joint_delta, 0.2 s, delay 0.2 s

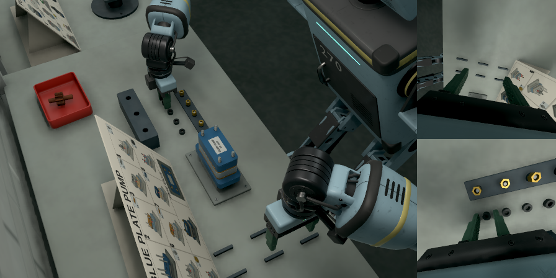R joints 108 50 -97 99 -96 79 -131, 508 -281 14, 0 0 -100, -1 100 0, 30. L joints 118 60 -80 106 96 -103 -42, 473 324 198, 0 0 -100, 100 1 0, 78. Torso joints 431. Base. Camera 775 598 992, -26 -55 -79, -90 44 -1

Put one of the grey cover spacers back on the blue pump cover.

R499500500500499499500470
